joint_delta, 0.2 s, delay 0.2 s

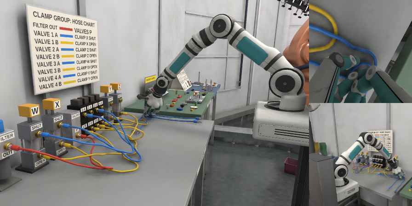R joints 10 44 91 -23 16 111, 755 -149 22, 47 -19 -86, -22 -97 10, 23, tips 0 -16 147, -20 6 93, 15 22 146, -9 13 146, 12 4 124. Torso joints 670. Base. Camera 160 1069 393, 40 -89 -22, -91 -41 1

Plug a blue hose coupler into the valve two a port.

R500505499494496506499t500500500i500500500m500500500r500500500l500500500 B500500500
